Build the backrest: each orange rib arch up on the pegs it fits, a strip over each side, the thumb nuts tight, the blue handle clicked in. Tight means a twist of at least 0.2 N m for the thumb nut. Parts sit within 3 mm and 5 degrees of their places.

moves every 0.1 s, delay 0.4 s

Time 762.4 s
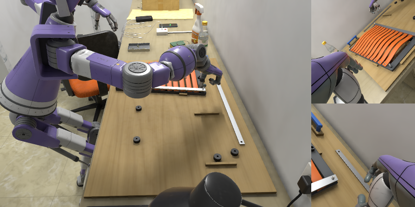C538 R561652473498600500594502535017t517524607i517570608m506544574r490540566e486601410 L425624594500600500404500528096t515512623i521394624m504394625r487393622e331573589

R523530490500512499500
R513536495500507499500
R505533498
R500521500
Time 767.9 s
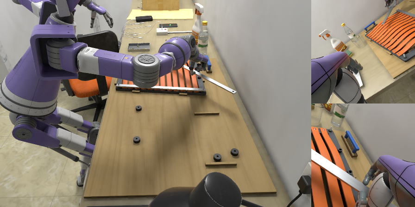C538 R548653508500600499576501565007t518531607i518561608m506545563r490543556e492602428 L417624606500600500400500499096t515512623i521394624m504394625r487393622e325569580

R467499542501480500500e502501530
R467499543501480500500e500500531
R468499543500480500500e498501533
R469500542500481500500e497502537
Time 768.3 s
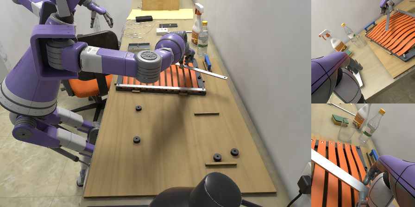C538 R535653526500600499554501584007t518531607i518561608m506545563r490543556e493604437 L417624606500600500400500499096t515512623i521394624m504394625r487393622e325569580

R469499541500481500500
R470499538501482500500
R472499535501483500500
R477500531500486500500
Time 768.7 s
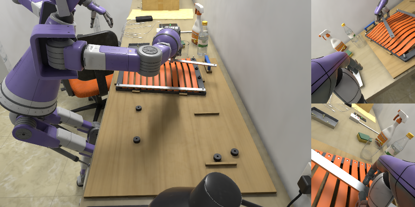C538 R522653544500600499527501596007t518531607i518561608m506545563r490543556e493604450 L417624606500600500400500499096t515512623i521394624m504394625r487393622e325569580

R479500528500488500500
R483501523500490500500
R486504518501491500500
R490511513501494500500
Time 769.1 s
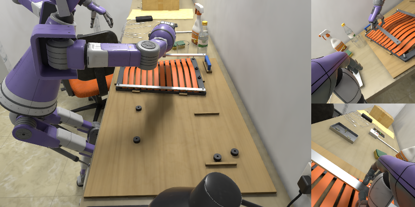C538 R510653560500600500502500600007t518531607i518561608m506545563r490543556e491606465 L417624606500600500400500499096t515512623i521394624m504394625r487393622e325569580

R494517507500497500500e495504508
R498514503e498500504
hold
hold
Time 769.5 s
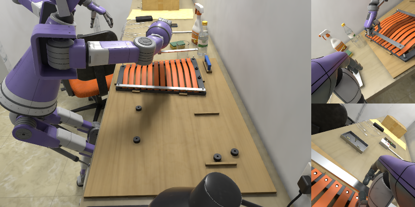C538 R503654570500600500486500599007t518531607i518561608m506545563r490543556e487607476 L417624606500600500400500499096t515512623i521394624m504394625r487393622e325569580

hold
Rr500499502
hold
Rr500499502
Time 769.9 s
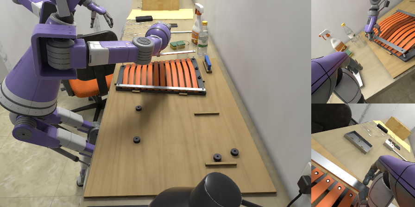C538 R501659572500600500483500599007t518531607i518561608m506545563r490543556e485608479 L417624606500600500400500499096t515512623i521394624m504394625r487393622e325569580

Rr500499502
hold
Rr500498501
hold
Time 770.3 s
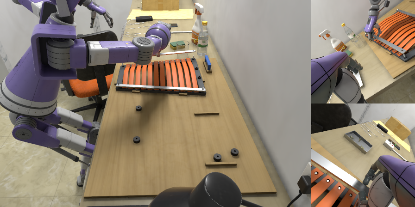C538 R501659572500600500483500599007t518531607i518561608m506545563r490542557e486608479 L417624606500600500400500499096t515512623i521394624m504394625r487393622e325569580

hold
hold
R501506500500499500500
R501512499
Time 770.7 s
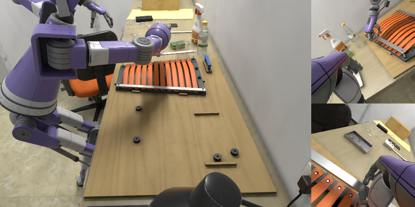C538 R501659572500600500483500599007t518531607i518561608m506545563r490540559e486608479 L417624606500600500400500499096t515512623i521394624m504394625r487393622e325569580

R501514499499499499500
R502511499
R501506500
hold
hold
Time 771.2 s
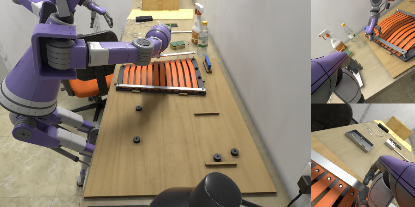C538 R501662572500600500482500598007t518531607i518561608m506545563r490540559e485609479 L417624606500600500400500499096t515512623i521394624m504394625r487393622e325569580

hold
R500500500
R501501501501500500500
R501502501
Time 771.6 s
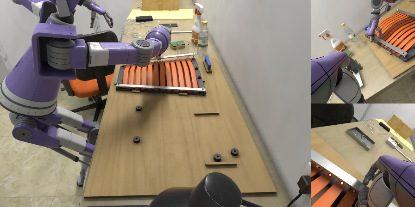C538 R502664572501600499482501598007t518531607i518561608m506545563r490540559e484611480 L417624606500600500400500499096t515512623i521394624m504394625r487393622e325569580

R500502500
R499503500
R500503500
R500504500
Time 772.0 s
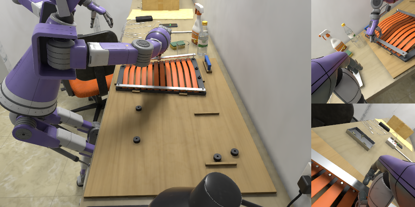C538 R502665572501600500482501598007t518531607i518561608m506545563r490540559e484611480 L417624606500600500400500499096t515512623i521394624m504394625r487393622e325569580

R500503500
R500502500
hold
R500500500
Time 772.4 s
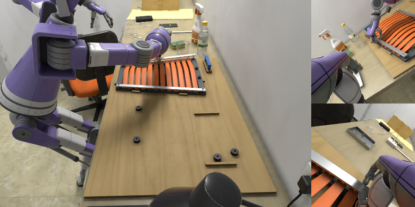C538 R502666572501600500482500598007t518531607i518561608m506545563r490540559e484612480 L417624606500600500400500499096t515512623i521394624m504394625r487393622e325569580

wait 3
R500499499500500499500
hold
R500500500
R500501500499500501500
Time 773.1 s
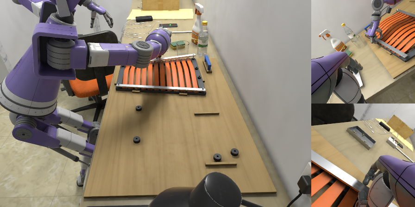C538 R502667572501600500482500598007t518531607i518561608m506545563r490540559e484612480 L417624606500600500400500499096t515512623i521394624m504394625r487393622e325569580

hold
R500501500500500501500
hold
R500502500500500501500
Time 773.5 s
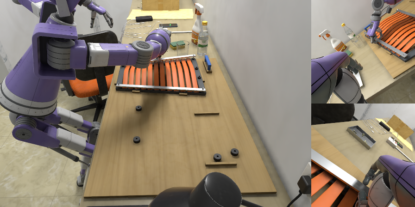C538 R502667572502600500482501598007t518531607i518561608m506545563r490540559e484612479 L417624606500600500400500499096t515512623i521394624m504394625r487393622e325569580

R500502500
R500502500500500501500
hold
hold
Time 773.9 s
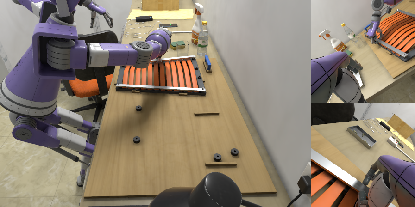C538 R502668572500600499482501598007t518531607i518561608m506545563r490540559e484613480 L417624606500600500400500499096t515512623i521394624m504394625r487393622e325569580

hold
R500501500
R500502501
R499503501500500499500
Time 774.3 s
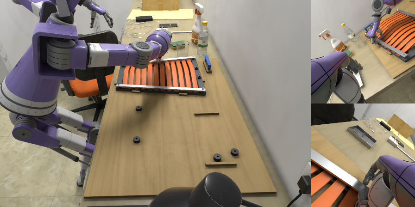C538 R502669572499600499482501598007t518531607i518561608m506545563r490540559e483613481 L417624606500600500400500499096t515512623i521394624m504394625r487393622e325569580

R499503500
R500502500
hold
hold
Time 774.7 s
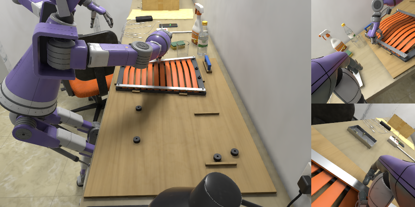C538 R502669572499600499482501598007t518531607i518561608m506545563r490540559e483613481 L417624606500600500400500499096t515512623i521394624m504394625r487393622e325569580

hold
Rt500504498i501495498r500499501 L505500493500505500500
Rt500500499i500499500r500501500 L510500485500511500500
Rt500499500i500501500r500501500 L514501480500514500500
R500500500t500498500i500502500 L513501480500514500500
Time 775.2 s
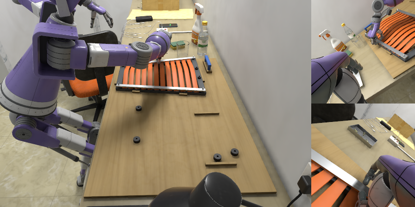C538 R502670572500600499482501598007t518531607i518561608m506545563r490540559e483614481 L417624606500600500400500499096t515512623i521394624m504394625r487393622e325569580

Rt500497501i500503500r500499500 L512500482500514500500
R500500500t500497500i500503500 L512500483500513500500
R500497500t499492501i499508499m500499504r500500502 L508500490500508500500
R500493500i499508499m500499507r500500504 L503500496
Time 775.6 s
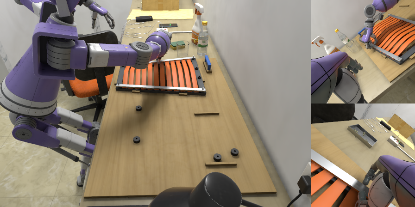C538 R502670572500600499482501598008t518530607i518561609m506545563r490540560e483614481 L420624602500600500400500509096t515512623i521394624m504394625r487393622e327570584

R500481499t499496499m500499507r500501505
R500470500m500500506
R500461500m500500504r500500502e507477497
R500460500m500500503e507473497
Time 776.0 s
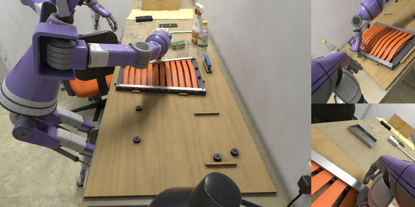C538 R502670572500600499482501598015t518525607i518566608m506544564r490539560e483614481 L425625594500600501404499528096t515512623i521394624m504394625r487393622e331572589

R500474499r500500501e505480498
R499490500
hold
hold
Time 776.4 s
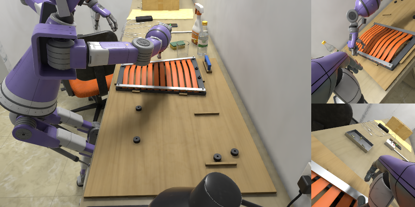C538 R502659572500600499482501598021t517521606i517572608m506543572r490540565e485608480 L425624594500600500404500528096t515512623i521394624m504394625r487393622e331572589

hold
Rt500499504i499503506m500500505
Rt501490513i500514515m499502521
Rt501478517i503525516m498523542
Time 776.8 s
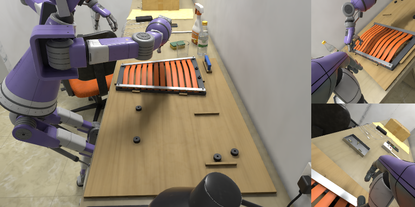C538 R502652572500600499482501598021t517521606i517572608m506543574r490540566e486603479 L425625594500600500404500528096t515512623i521394624m504394625r487393622e331573589

Rt500471511i506526508m500555543
Rt500477503i506516501m501553526
Rt498488499m502536507
Ri502503500m501516500
Rt498499500m500508500
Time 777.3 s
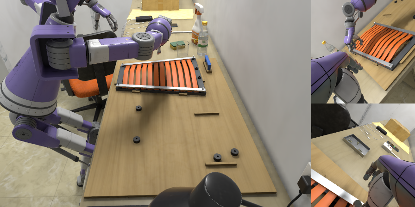C538 R502652572500600499482501598042t518511620i517589623m505547599r490540566e486603479 L425624594500600501404500528096t515512623i521394624m504394625r487393622e331573589

hold
hold
R502500497500501500500i500499500
R508500481500507500500t500506501i500494501m500494499
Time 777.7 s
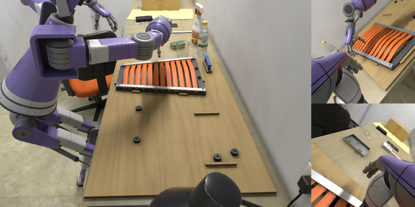C538 R502652572500600499482501598096t516488623i523605624m506603626r490540566e486603479 L425624594500600501404500528096t515512623i521394624m504394625r487393622e331573589

R515500464500512500500t500511501i500489501m500488500
R521500450500516500500t500511501i500486501m500488500
R522500447500517500500t500512500i500488500m500488500e514495442
R522500446500518500500t500512500i500489500m500488500e510492444
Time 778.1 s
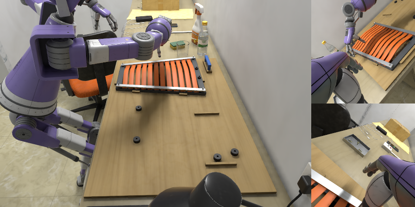C538 R502652572500600499482501598096t515488623i524605624m506606626r490540566e486603479 L425625594500600501404500528096t515512623i521394624m504394625r487393622e331573589

R522500446500518501500t500512500i500489500m500488500e505494446
R522500445500518501500t500513500i500488500m500488500e502495449
R522501445499517500500t500511500i500489500m500488500e498495451
R522500445499518500500t500509500i500495500m500495500e495495453
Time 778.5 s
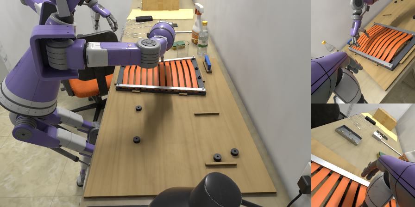C538 R509652554500600500503500600075t515501624i523590626m506592625r490540566e493602458 L425624594500600500404500528096t515512623i521394624m504394625r487393622e331573589

R522499446500518500500t500502500i500496500m500496500e492497456
R523500445500518501500t500502500e489498456
R523500446500518501500t500502499i500497499m500497499e488497461
R522500447499517500500t500501500i501500500m500499500e486498463
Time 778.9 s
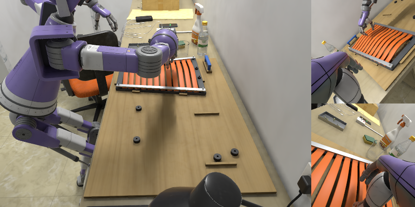C538 R518652531500600500528500596044t515517624i523575626m506576625r490540566e493600436 L425625594500600500404500528096t515512623i521394624m504394625r487393622e331573589

R522500445499518500500t500501500i500501500e485497465
R522500447499517500500e484498468
R522500446499518500500e484497471
R523500446500518500500e483496472
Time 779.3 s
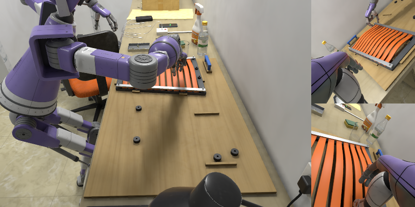C538 R527652509499600500552500586036t515521624i523571625m506572625r490540566e489598418 L425624594500600500404500528096t515512623i521394624m504394625r487393622e331572589

R522500446500518500500
R523500445500518500500
R522500445499518500500
R522501446499518500500
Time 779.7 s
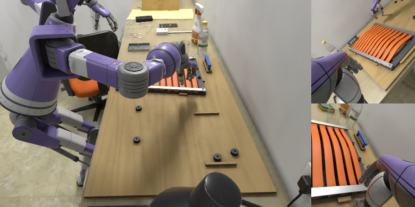C538 R535652486499600500572501570035t515522624i523572625m506572625r490540566e482598404 L425624594500600500404500528096t515512623i521394624m504394625r487393622e331572589

R522500446499518499500
R522500446500518499500
R522500446500517500500e490496490
R523500446500518500500e494497494
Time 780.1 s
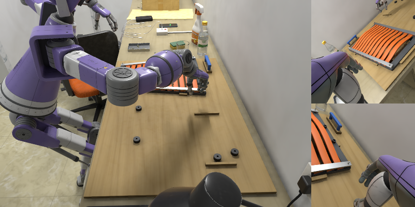C538 R544652464499600500587501549035t515522624i523572625m506572625r490540566e475597394 L425624594500600500404500528096t515512623i521394624m504394625r487393622e331573589

R523499446499518500500e496497496
R522501446499518500500e498499498
R522500447500518499500
R522500446500518499500
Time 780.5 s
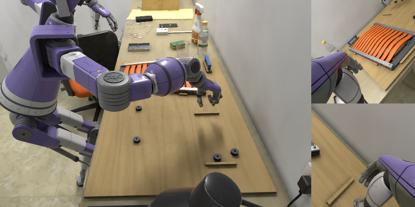C538 R553652441499600500597500526035t515522624i523572625m506572625r490540566e470597389 L425624594500600501404500528096t515512623i521394624m504394625r487393622e331573589

R522502447499517500500
R521509451499516500500
R517518459499514499500
R511528474499509499500
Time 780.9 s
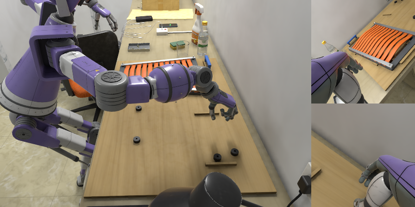C538 R562652419500600500600500500035t515522624i523572625m506572625r490540566e469596388 L425624594500600501404500528096t515512623i521394624m504394625r487393622e331572589

R504531490
R501522500
R500509501
hold
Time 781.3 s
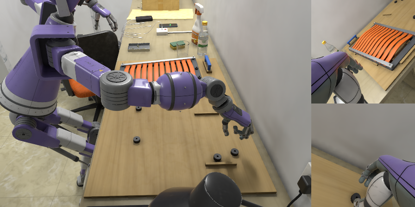C538 R570655399500600500597501477035t515522624i523572625m506572625r490540566e472598392 L425625594500600501404500528096t515512623i521394624m504394625r487393622e331572589

hold
R500508499
R501516499e502503504
R501519499501501500500e503504505
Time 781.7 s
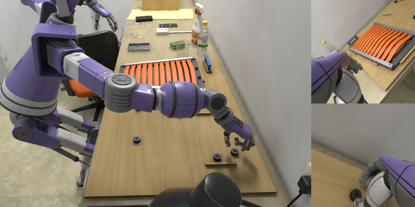C538 R571664396500600500597500475035t515522624i523572625m506572625r490540566e474602394 L425624594500600501404500528096t515512623i521394624m504394625r487393622e331572589

R501514499
R500509499
R500503500
hold
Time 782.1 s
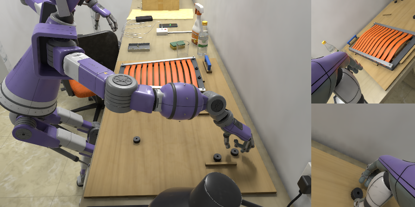C538 R571667396500600500597500475035t515522624i523572625m506572625r490540566e474602394 L425624594500600501404500528096t515512623i521394624m504394625r487393622e331572589

hold
Rt500504500i500495500m500495500
hold
Rt500504500i500495500m500495500
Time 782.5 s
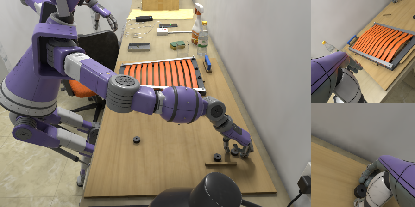C538 R571671396500600500596500474035t515522624i523572625m506572625r490540566e475604395 L425624594500600501404500528096t515512623i521394624m504394625r487393622e331572589

Rt500504500i500495500m500495500
Rt500504500i500495500m500495500
Rt500504500i500495500m500495500
Rt500499500i500495500m501500500
Rt500505499i500498499m500498499
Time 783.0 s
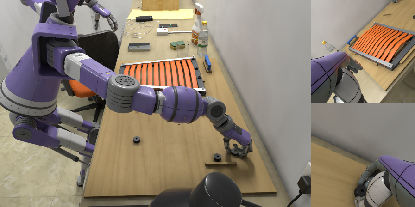C538 R571671396500600500596500474025t515526624i523567625m506567625r490540566e475604395 L425624594500600501404500528096t515512623i521394624m504394625r487393622e331572589

Rt501514496i499495498m500494497r500500498
R500499500t502521494i499493497m499491496r500500497
R500496500t501515496i499494498m500493497
R500490500t501515496i499493498m500492497r500500497
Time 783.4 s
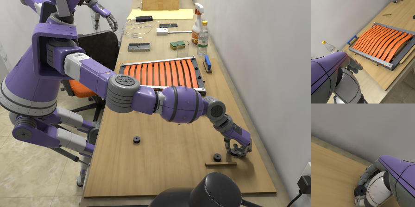C538 R571671396500600500596500474021t515526625i524562626m506564626r490540566e475604395 L425624594500600501404500528096t515512623i521394624m504394625r487393622e331572589

R500475501r500500497
R500462503500499500500t501516495
R498461515500494500500r500501497
R495469531500488500500i499492498m499491497
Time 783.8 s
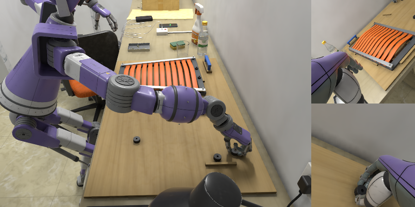C538 R571670396500600500596500474018t515529624i524562625m506563625r490540563e475603395 L425625594500600501404500528096t515512623i521394624m504394625r487393622e331572589

R493483543499483501500t501517495r500501497
R493494547500481501500t501519494i498491497m499490496e501496501
R493500549500481500500t502520494i498490497m500489496r500501498e503497503
R493500550500481500500t502520493m500489495
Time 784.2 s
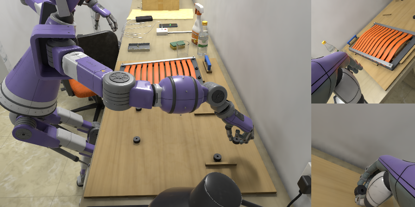C538 R571656400501600501598500479018t515530624i524562625m506563625r490541559e473599393 L425624594500600501404500528096t515512623i521394624m504394625r487393622e331572589

R492500550500481500500r500501499
R492501549501481501500
R492500550501481501500
R493500550501481500500
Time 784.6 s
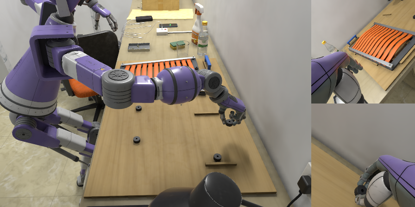C538 R568653419501600500600499505018t515530624i524562625m506563625r490542556e473597392 L425624594500600501404500528096t515512623i521394624m504394625r487393622e331573589

R493500550500480500500e512501516
R492500550500480500500e513500518
R493499549500481500500e512502519
R493500549501481500500e514503522
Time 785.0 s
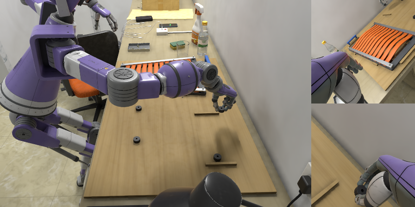C538 R565653440500600500595500532018t516530624i524562625m506563625r490543556e476598396 L425624594500600501404500528096t515512623i521394624m504394625r487393622e331572589

R492501549501481500500e514503524
R492500550501481500500
R492499550500481500500
R493501547500482500500
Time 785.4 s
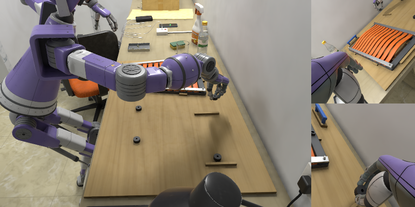C538 R563653458500600499584500555018t516530624i524562625m506563625r490543556e482599403 L425624594500600501404500528096t515512623i521394624m504394625r487393622e331572589

R494504541500484500500
R495507531500488500500
R497505517500493500500
R499502507
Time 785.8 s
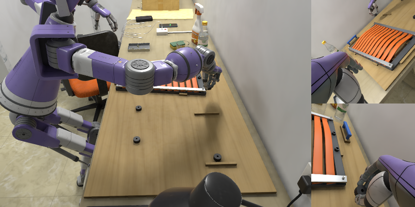C538 R559653481500600500563500577018t516530624i524562625m506563625r490543556e487600414 L425625594500600501404500528096t515512623i521394624m504394625r487393622e331572589

hold
hold
R497507501501501500500
R495513501
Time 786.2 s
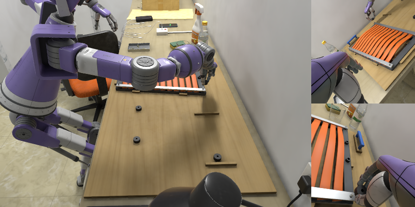C538 R558655492500600500551500586018t516530624i524562625m506563625r490543556e491603424 L425625594500600501404500528096t515512623i521394624m504394625r487393622e331572589

R496514501e499503498
R499510500
R500506500
R500505500
